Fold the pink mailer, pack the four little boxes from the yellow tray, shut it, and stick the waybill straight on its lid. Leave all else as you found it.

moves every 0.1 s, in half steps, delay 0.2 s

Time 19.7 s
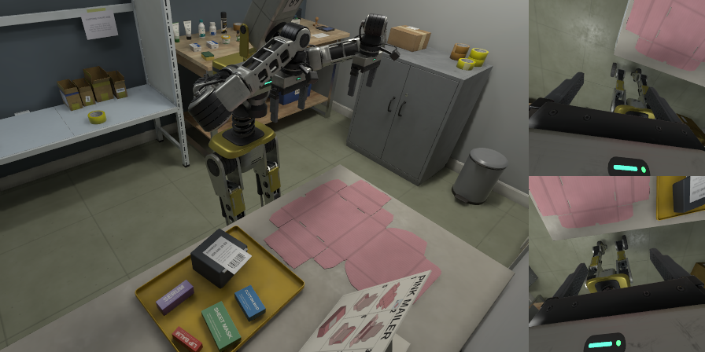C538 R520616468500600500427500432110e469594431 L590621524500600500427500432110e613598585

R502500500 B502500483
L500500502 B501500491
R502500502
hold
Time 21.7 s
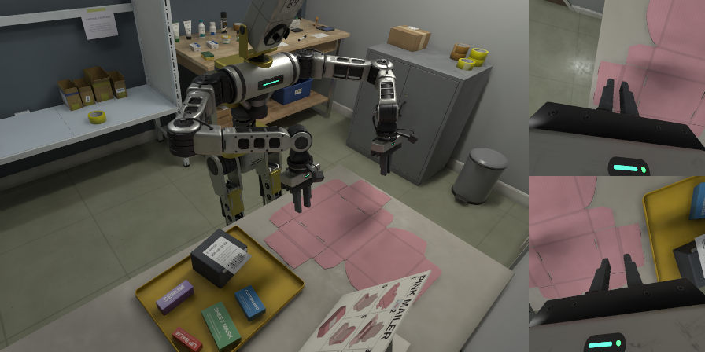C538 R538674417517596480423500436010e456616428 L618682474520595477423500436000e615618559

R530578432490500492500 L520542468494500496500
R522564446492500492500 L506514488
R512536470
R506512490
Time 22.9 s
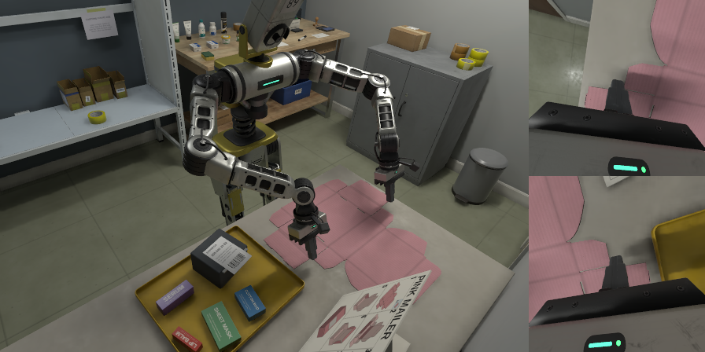C538 R545703404522594474423500436000e464630430 L622703469522594474423500436000e613629552

R502510520 L482510504
R502502534 L484504522
R500502544 L492504542
R500502550500500500500 L498504552
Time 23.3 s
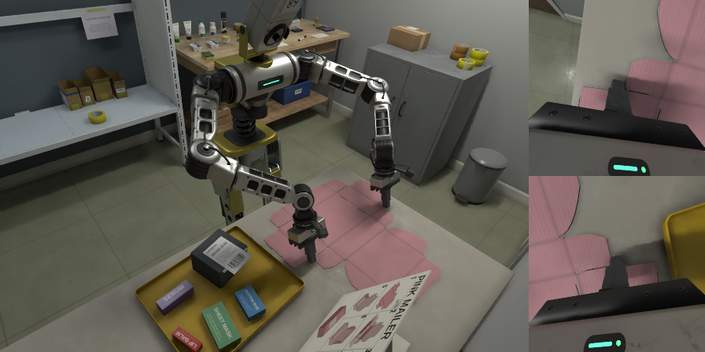C538 R545705408522594473423500436000e465631430 L619705470522594473423500436000e613631553

R500504548 L500504550502498500500
R500504530 L502504532
R502498508 L502498512
R508472484500500500500 L506474492500500502500
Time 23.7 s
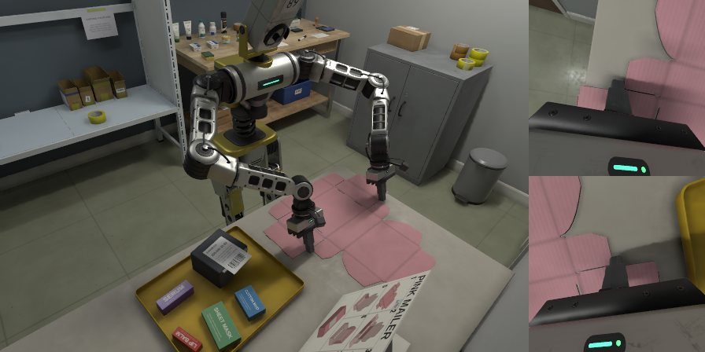C538 R545705417523593472423500436000e464632430 L619705479523594473424500435000e615630561

R520444466498500498500 L506448470496500504500
R546448446490500494500e532472498 L498454434488500506500
R572474430484500490500e556490506 L488478402480498510500
R584492424482500488500 L482494388476498514500
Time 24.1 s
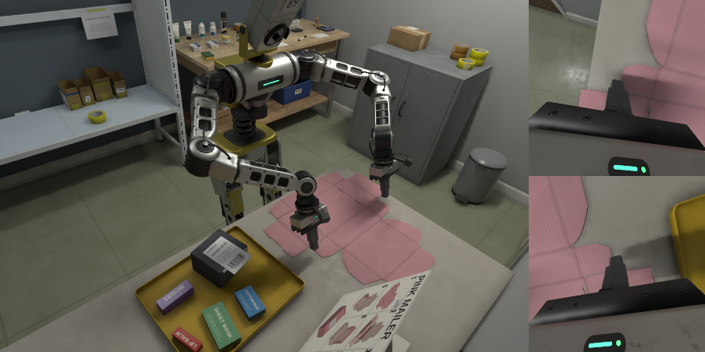C538 R550697410525592470423499436000e467628430 L619697472520593469424495435000e615628558

R580500428482500490500 L480496388476498514500
R566500438484500492500 L480498392476498512500
R552498450486500492500 L482498396476498510500
R528498472 L486496412480500508500
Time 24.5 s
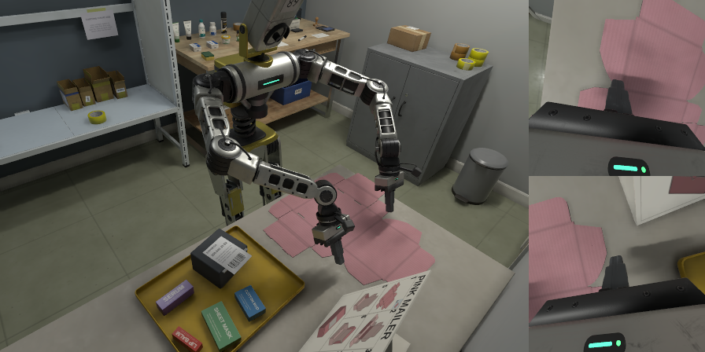C538 R568696394531585458423497436000e482630434 L615697446511587452427475437000e608632544

R510500490 L488496434486500508500
L494496464
R500500500 L498500488496500500500
hold
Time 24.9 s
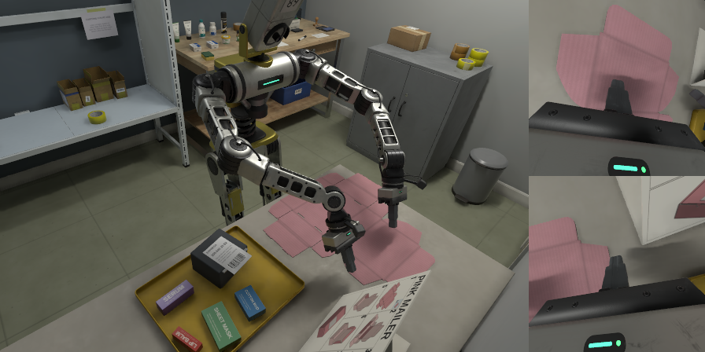C538 R571695392533584456423496436000e486631435 L613696434507584445428466439000e602635534

hold
R504524498500498500500 L502524500
R508548496 L502546500500498500500
R508552498 L502548500
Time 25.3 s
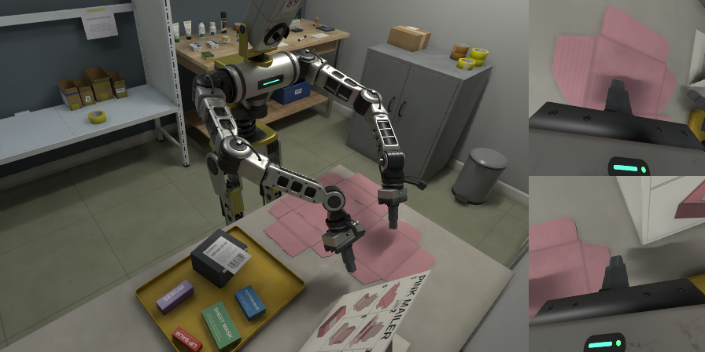C538 R571699391533584456424496436000e487631436 L613699434507583445428466440000e602636534

R504536500 L504534500
R508518508 L500518500
R516508512
R516506514502498498500
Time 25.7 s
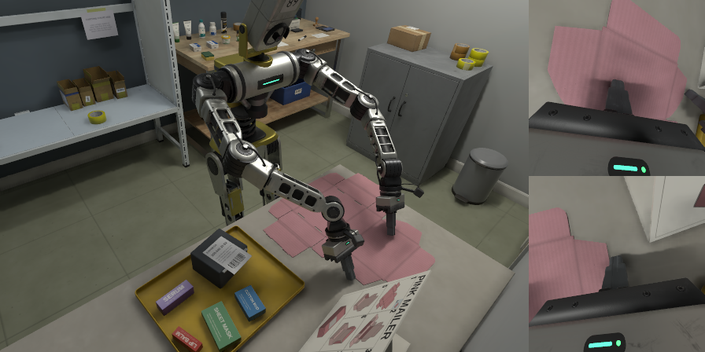C538 R572704391533583456423496436000e490636438 L614704434508582444428466439000e599639533

R514504510504498496500
R512498508508498494500
R512492508510498492500
R514480510512498486500
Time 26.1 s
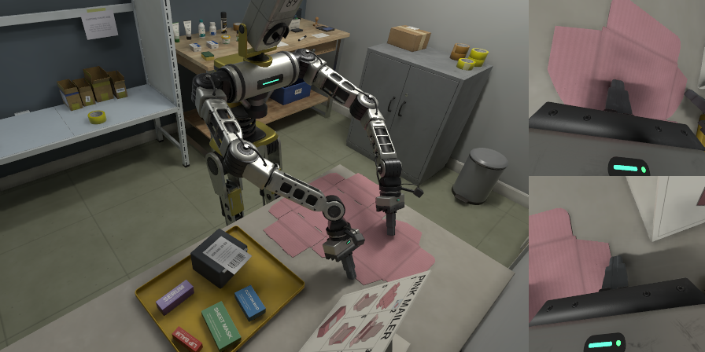C538 R573704392534584457423498436000e490636438 L614704434508582444428466439000e600639533

R516472512514498482500
R520468516518498478500
R526468520518498476500
R534474526516498480500
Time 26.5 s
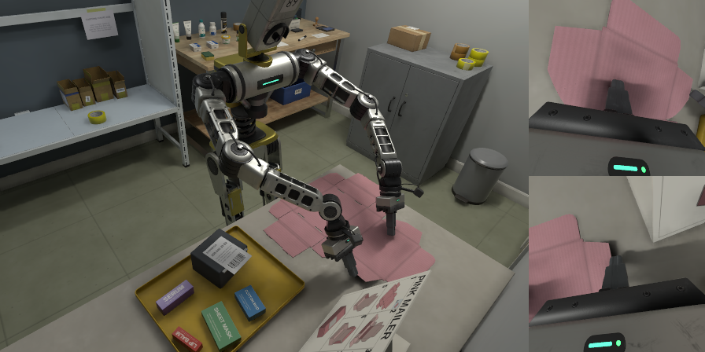C538 R574698393545583466424515437000e485634436 L614704434508582444428466439000e600639533

R542484534516498482500
R552492542516496482500
R552502546514496486500
R546502538508500492500
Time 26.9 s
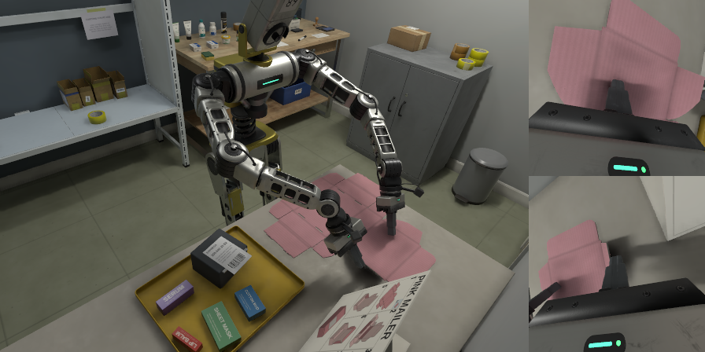C538 R581695399554580474427529438000e485635436 L614704434509582444428466439000e600639533

R544506538
R540520534
R536532530
R526536520
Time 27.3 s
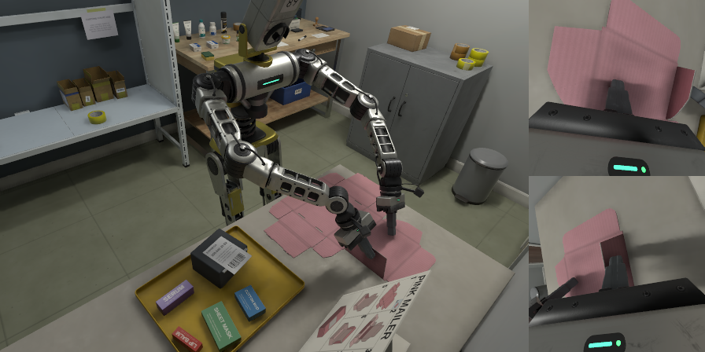C538 R590696406557579476428534439000e491637439 L614704434509582444428466439000e600639533

R518532512 L500510502
R508524504 L522484514506500494500
R504516500 L550458530512500482500
R500512500500500500500 L582454548518500472500
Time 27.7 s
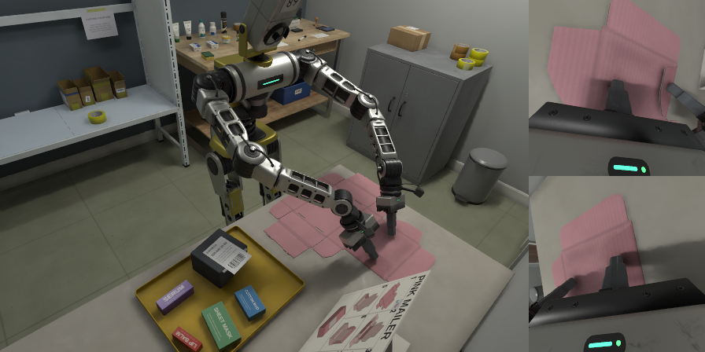C538 R594702409558578477428534439000e496640443 L617701436512584447427471438000e601638534

L598474556520498466500
L592496550518498464500
L570506536514500468500
L538508520508500482500
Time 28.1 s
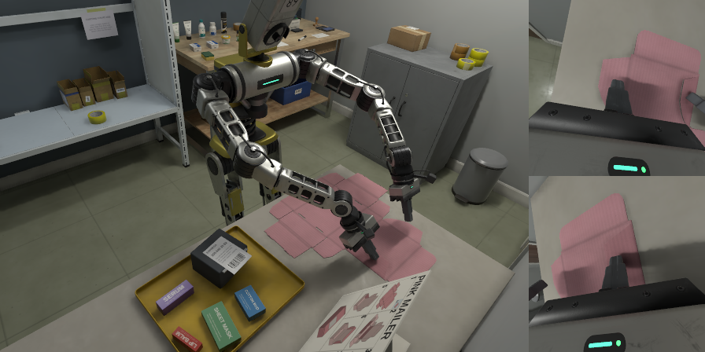C538 R594702409558578476428534439000e496640443 L636696447533585458424498435000e606631538

hold
hold
hold
L502502498
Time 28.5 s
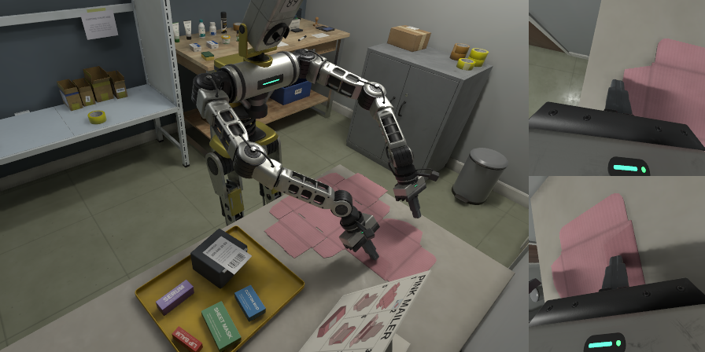C538 R594702409558578476429535439000e496640443 L639697449537584460424503435000e606631539

L502504498
L504522498500498498500
L506538496
L506540498
L504530498
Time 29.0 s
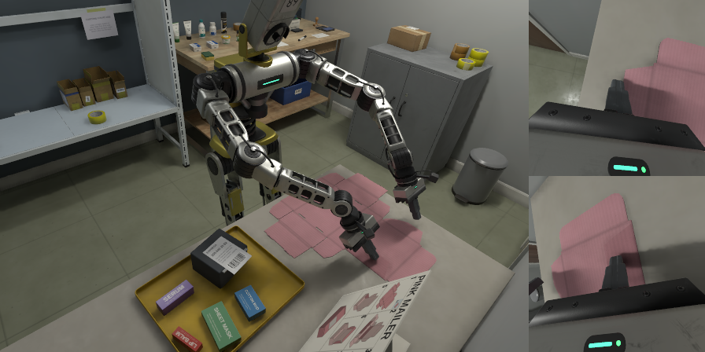C538 R594702409558578476429535439000e496640443 L640702448538583460424504435000e605633537

L496518494
L486506486
L486504486500500502500
L492502490498500504500
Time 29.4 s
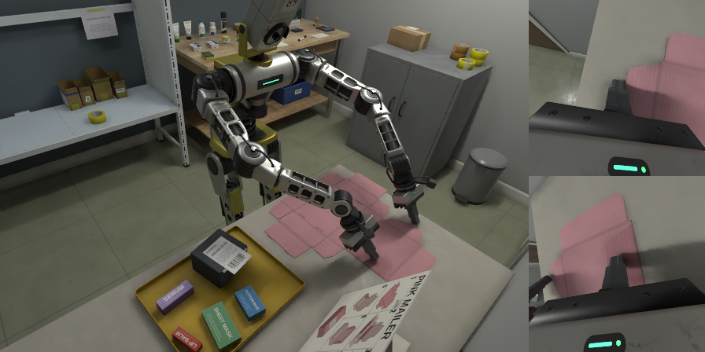C538 R594702409558578476428534439000e496640443 L639704448539583461425504434000e603635536

L496496494496500506500
L496490494492502510500
L494480492488502514500
L492474490486502516500
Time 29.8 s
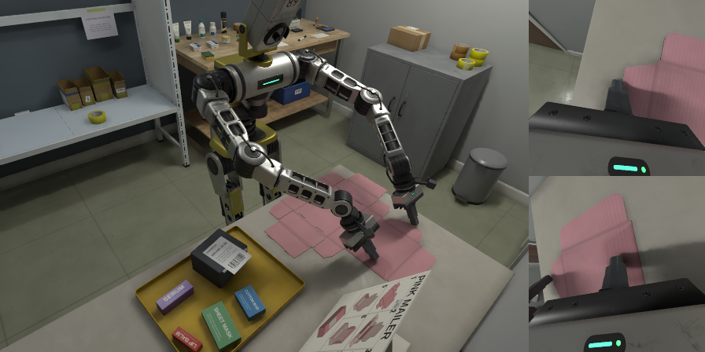C538 R594702409558578476428534439000e496640443 L639704447536584459425500434000e604635536

L486468486482500520500
L480468482482500522500
L470474474482502520500
L460484466484502516500
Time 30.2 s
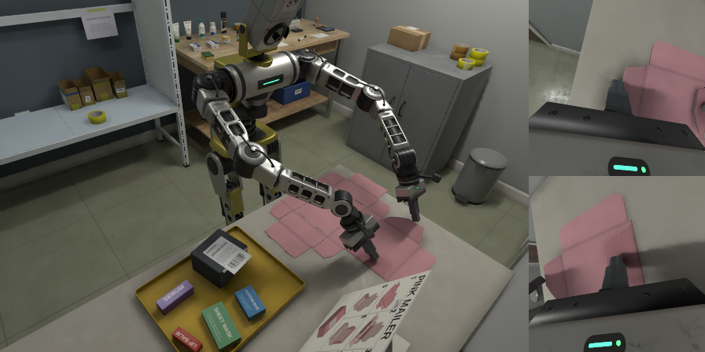C538 R594702409558578476428534439000e496640443 L637698446525583450426483435000e607634541

L452494462486502516500
L448502458488504516500
R502510504 L458504462
L458506462498500504500
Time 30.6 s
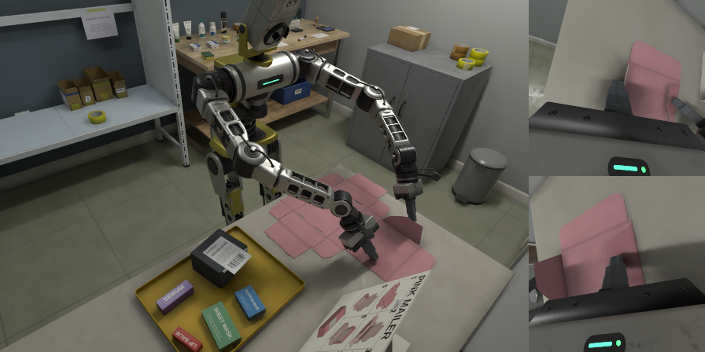C538 R593702408558578476428534439000e496640443 L628695438515579440429467438000e606635540

L460520464
L464530470
L476534478
R502504504502498502500 L486532486
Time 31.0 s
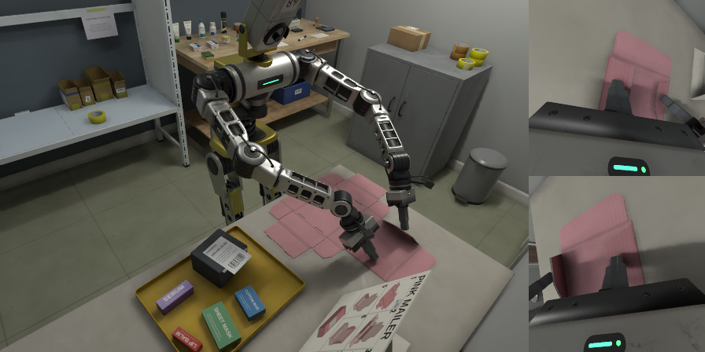C538 R593702408558578476428534439000e496640443 L621699432515579440429467438000e601637533

R502468502502496512500 L494524492
R492428502500494522500 L498516498
R454418504500494530500
R412444508502494534500
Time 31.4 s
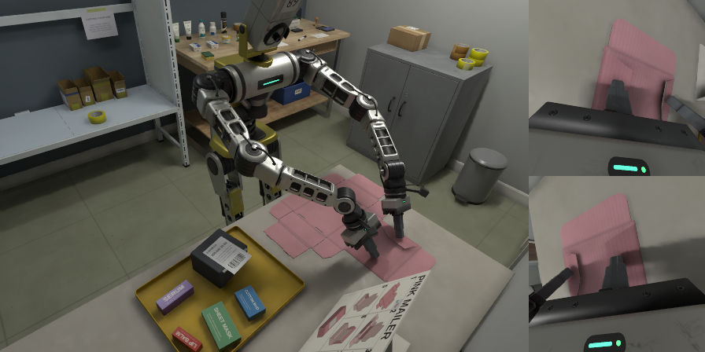C538 R592692409550584478427526437000e497635442 L620702430515578440429466438000e598639531

R386474510504496534500
R378498511504498534500
R384526506502498534500
R394548496502498530500
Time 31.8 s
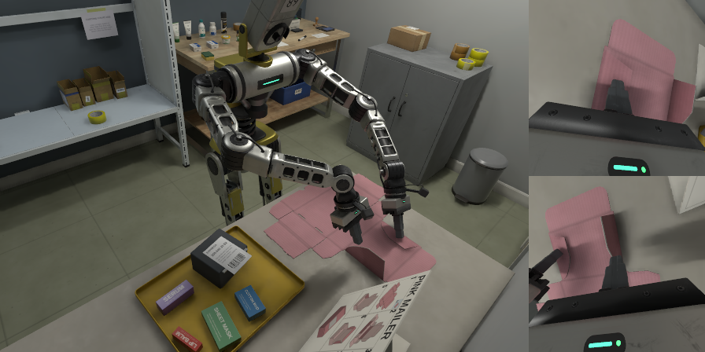C538 R568688412528594480424509435000e484626433 L620702430515578440429466438000e598639531

R412554490504500526500
R434548488504500520500
R464528492502500512500
hold
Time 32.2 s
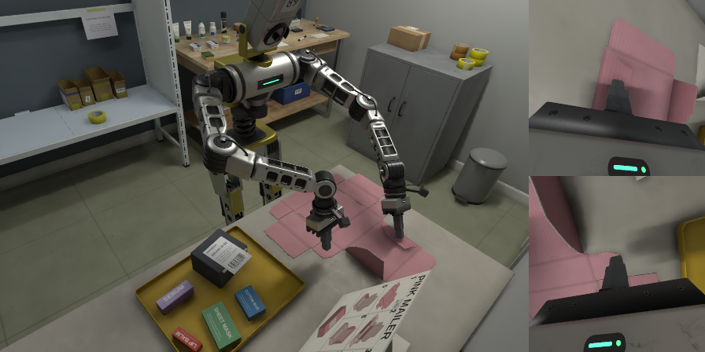C538 R551698410512598482424497435000e476628431 L620702430515578440429466438000e598639531

hold
hold
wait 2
R494520496
R490538494500502500500
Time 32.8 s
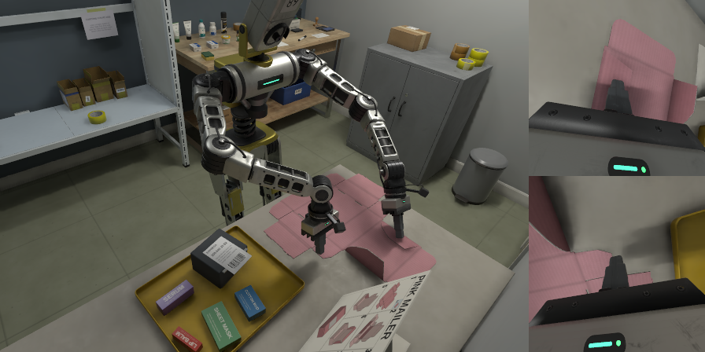C538 R551698410511598482424496435000e476628431 L620702430515578440429466438000e598639531

R490540496
R498528500
R510514506
R516506512
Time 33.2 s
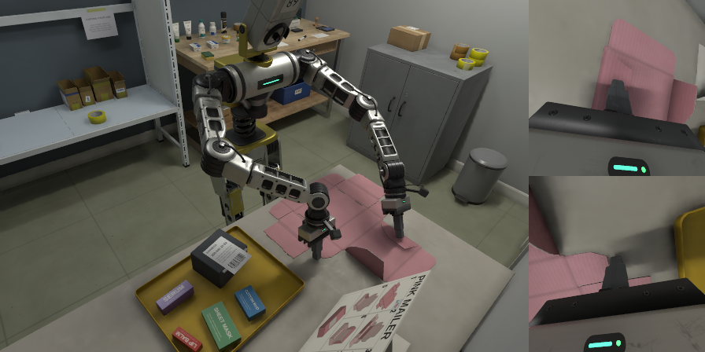C538 R549705409511598481424496435000e475631432 L619702430515578440429466438000e598639531

R518504512502500498500
R510502508504500496500
R506494504506500494500
R508486504508498490500
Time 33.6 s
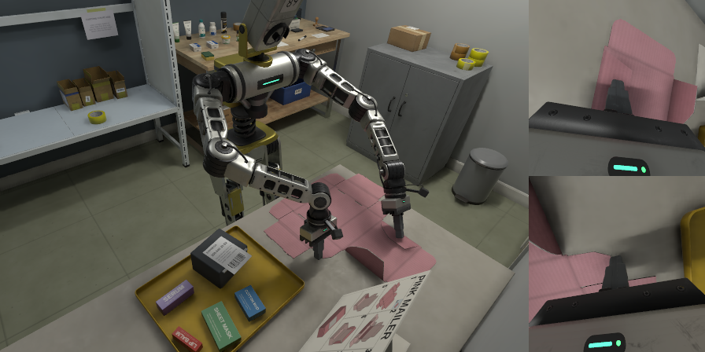C538 R551705410512598482423498436000e476631432 L620702430515578440429466438000e598639531

R510474506510498486500
R514466508514500482500
R518460512518500480500
R524458518518500478500
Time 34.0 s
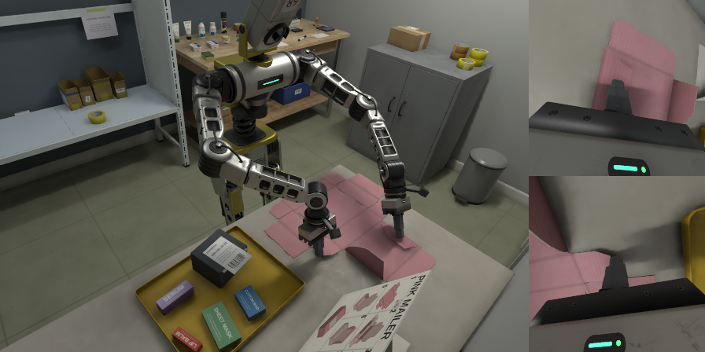C538 R551700411521597491424511436000e472630431 L620702430515578440429466438000e598639531

R536464526516500480500
R546476534514500482500
R554490542512498482500
R554498542512498486500
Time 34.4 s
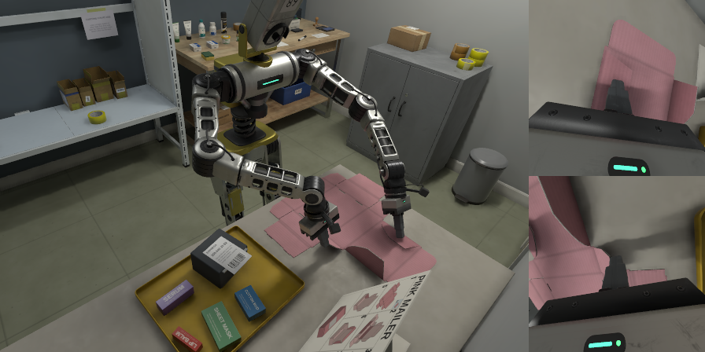C538 R559693417534594501426528438000e470630431 L620702430515578440429466438000e598639531

R552502540508500492500
R548510538
R544526538500500498500
R538540534
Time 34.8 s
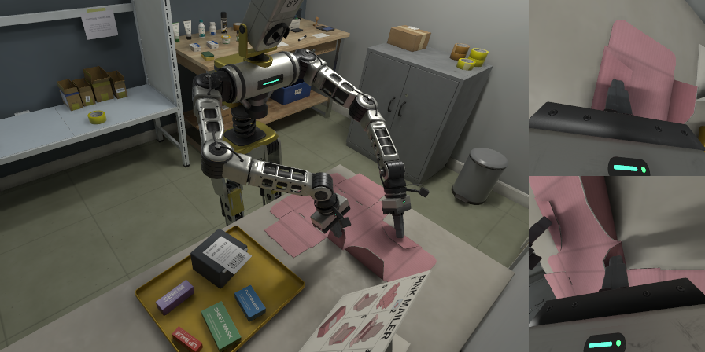C538 R570694426539592506428534439000e477632432 L620702430515578440429466438000e598639531

R526546524
R516542514 L496502502
R508528506 L498462504512504500500
R502514500 L500422512522506496500
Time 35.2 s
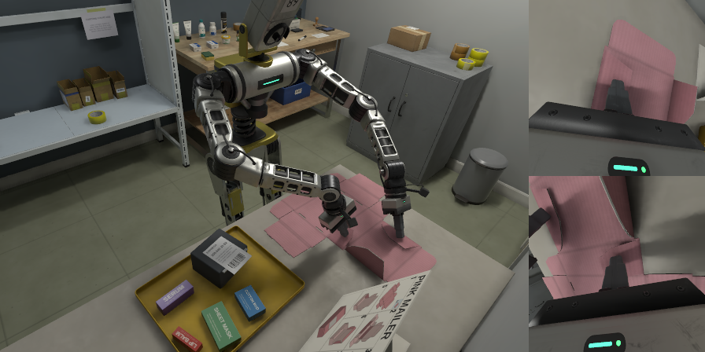C538 R575703430539592506428534439000e483637436 L619702430515579441429467438000e598639531

L502416548530506494500
L504444590534506496500
L512474616534504498500
L513498624534504498500
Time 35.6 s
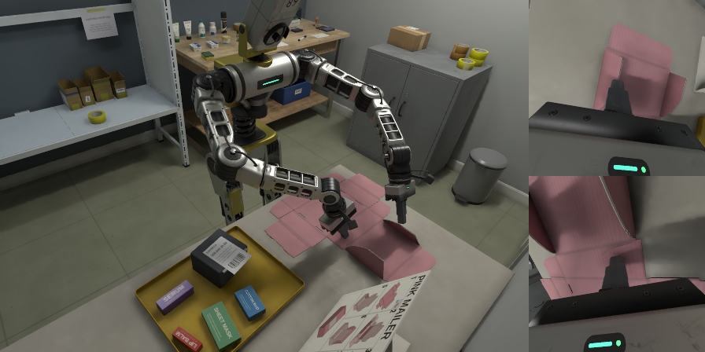C538 R575703430540591506429535439000e483637436 L619688440515588456425481436000e605628535

L518526618534502498500
L524546606532500498500
L526552584526500498500
L522546560518500498500
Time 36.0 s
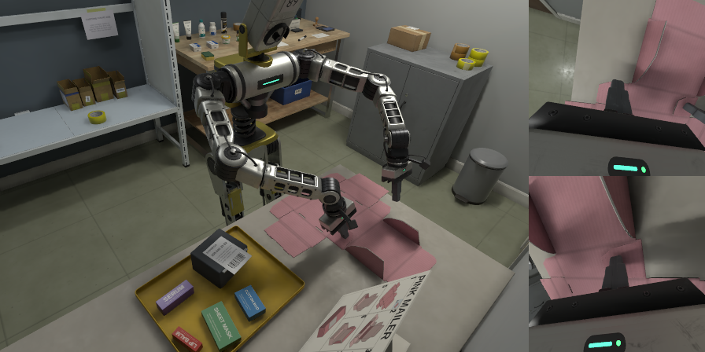C538 R575703430540592506429535439000e483637436 L623692465516596478424498435000e612625548

L512526530510500500500
L504510510
L502502500502500500500
L500502500
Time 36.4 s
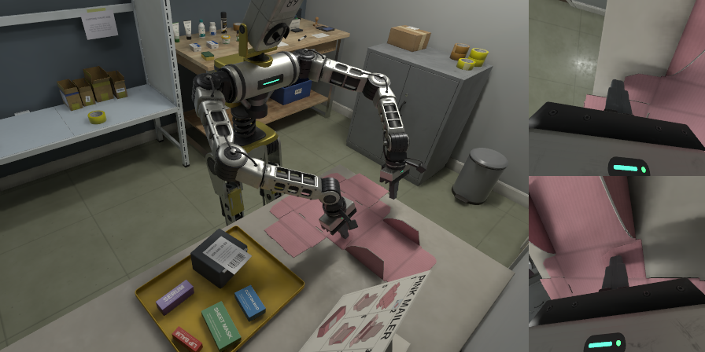C538 R575703430540592506429535439000e483637436 L625698473517598486424503435000e612626551

L500504500
L500520500
L500536500
L498538500
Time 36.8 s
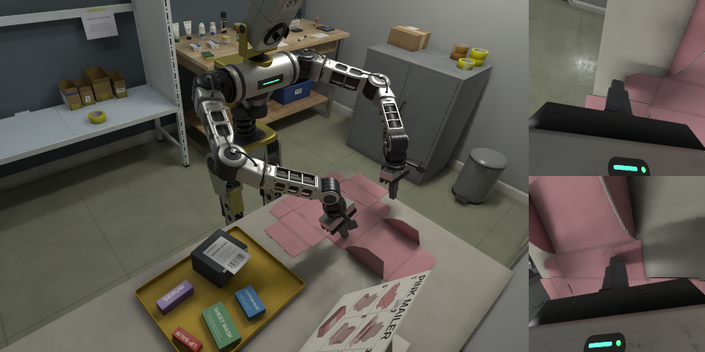C538 R575703430540592506429535439000e483637436 L625701474517598487424504435000e612627551

L496528498
L490516492
L486506484500500502500
L488502486
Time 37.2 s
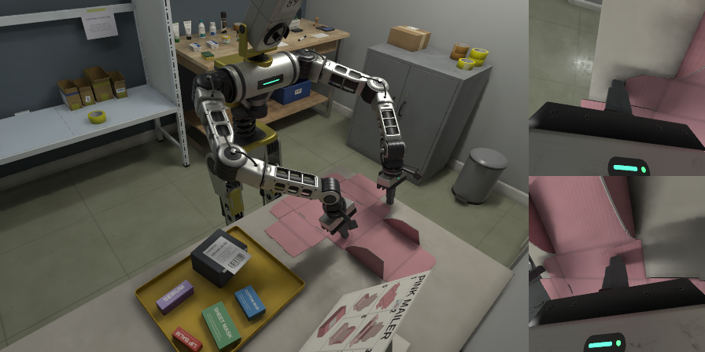C538 R575703430540592506429535439000e483637436 L624705473517598486424504435000e611630549

L494500492498502504500
L492494492494502506500
L492486492492500508500
L490474490488500514500
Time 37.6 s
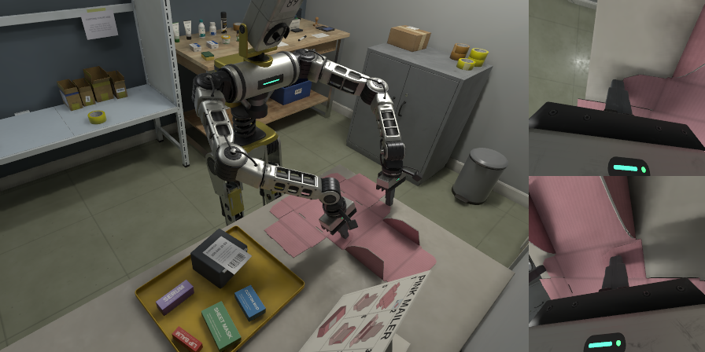C538 R575703430540592505428535439000e483637436 L623704472514598485424502435000e611630549

L488466488484502518500
L482460484482502520500
L474460480482500522500
L464468470484500522500
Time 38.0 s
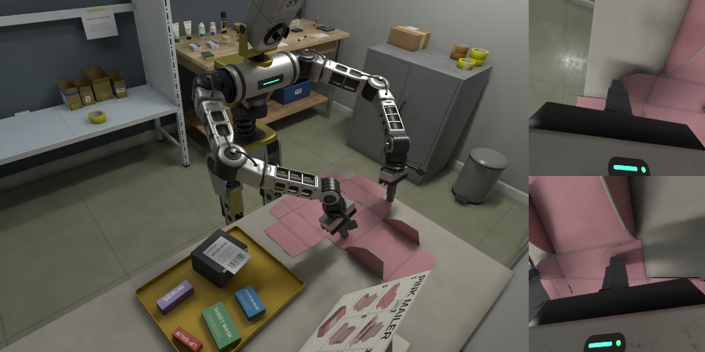C538 R575703430540592505428534439000e483637436 L622698471504597477424488436000e613629554

L456480462486502518500
L448492456486502516500
L448498458488500514500
L448504460492500510500
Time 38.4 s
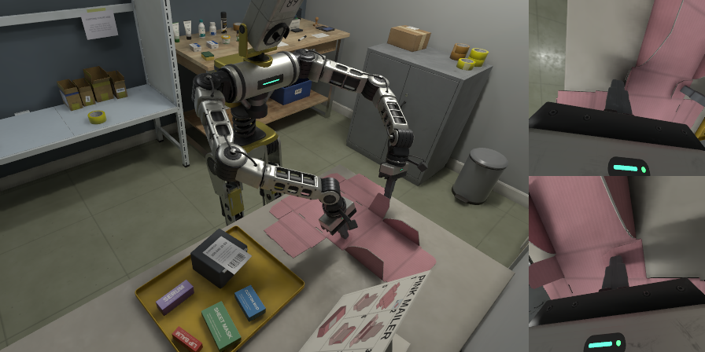C538 R575703430540592505428535439000e483637436 L614693464492594466427471439000e613630554

L450510460
L456524462
L464538466
L476546476
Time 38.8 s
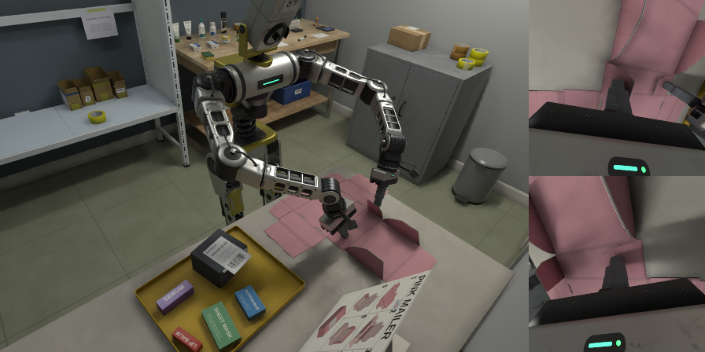C538 R575703430540592505428535439000e483637436 L603695455488592463428466440000e610632547

L486542486
L494528494
L498506500500500498500
L494464510506500494500
